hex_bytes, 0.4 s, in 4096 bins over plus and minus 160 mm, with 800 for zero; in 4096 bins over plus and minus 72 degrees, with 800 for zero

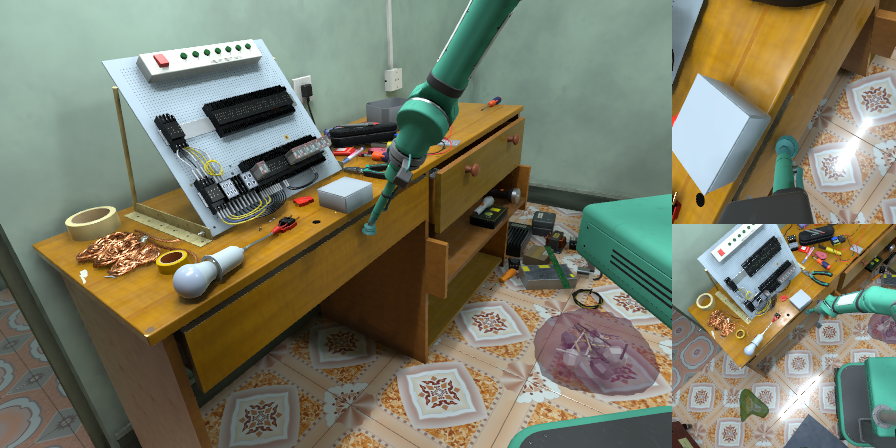R 26 431 814, -37 87 32, 92 39 2, 40. Camera 486, -4 45 89, 100 10 0

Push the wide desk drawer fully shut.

7898956AF7FA7FA801000
